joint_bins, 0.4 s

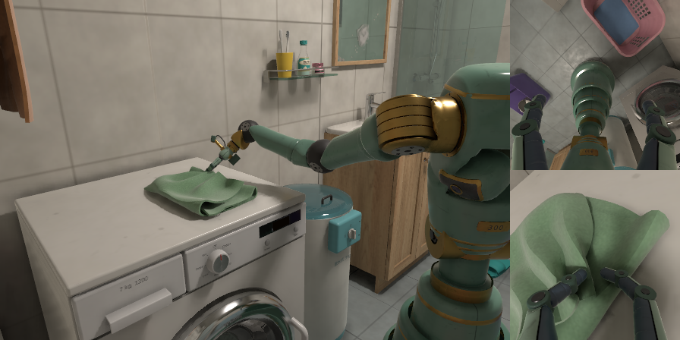R joints -52 22 126 54 73 -71 59, -272 -617 888, 22 -73 -65, -96 -6 -26, 11, tips 0 -13 95, 0 10 95. L joints 100 18 -69 101 -82 111 -4, 357 -4 1022, 0 0 -100, 0 -100 0, 83, tips 0 50 96, 0 -49 97. Torso joints 312. Camera 711 -394 1204, -95 -8 -30, -7 100 -3

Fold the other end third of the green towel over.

130 130 130 123 134 124 130 0 128 142 118 128 112 115 128 128 128 128 128 128 128 255 128 128 128 128 128 128 128
